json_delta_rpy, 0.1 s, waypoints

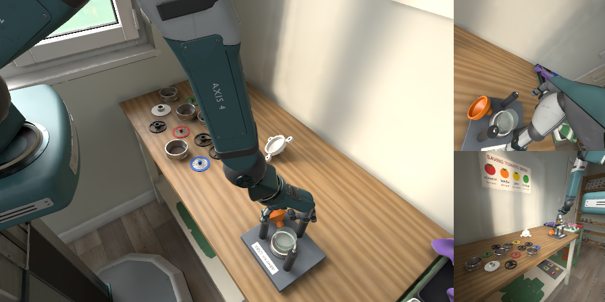R 528 -215 160, 1 0 -100, 89 -45 1, 72, tips 15 -12 123, 16 105 124, 6 44 74. Camera 259 -436 718, 30 62 -72, 90 -43 0

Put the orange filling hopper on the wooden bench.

{"arm": {"position": {"x": -1.0, "y": 0.9, "z": -1.1}, "rotation": {"roll": 0.1, "pitch": 0.0, "yaw": 0.5}, "grip": 0.61, "thumb": {"thumb_x": 0.0, "thumb_y": 13.0, "thumb_z": 2.0}, "index": {"index_x": -1.0, "index_y": -12.0, "index_z": 2.0}, "middle": {"middle_x": 0.0, "middle_y": 0.0, "middle_z": -0.2}}}
